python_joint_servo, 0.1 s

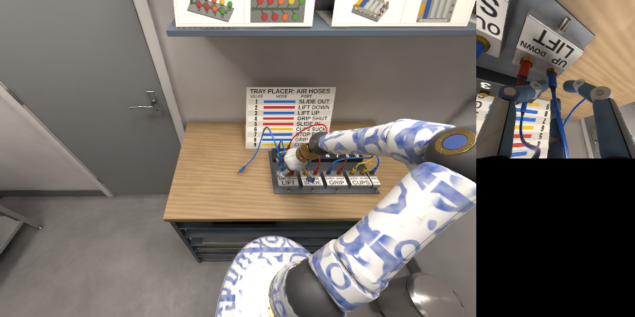R joints 61 39 56 121 -29 22 -84, 510 -37 86, 31 28 -91, -10 96 26, 27, tips 0 -21 147, 18 12 146, -19 11 146. Torso joints 596. Base. Head 0 50. Camera 17 151 736, 64 0 -77, 0 -100 0
arm.servo_j([1.068, 0.680, 0.971, 2.113, -0.501, 0.391, -1.473])
arm.gripper.move(0.027)
arm.move_thumb(0.000, -0.021, 0.147)
arm.move_index(0.018, 0.012, 0.146)
arm.move_middle(-0.019, 0.011, 0.146)
torso.move(0.596)
base.move(0.000, 0.000, 0.000)
head.move(0.000, 0.873)

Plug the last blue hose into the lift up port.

arm.servo_j([1.075, 0.684, 0.979, 2.107, -0.497, 0.400, -1.479])
arm.gripper.move(0.031)
arm.move_thumb(0.000, -0.027, 0.146)
arm.move_index(0.019, 0.011, 0.146)
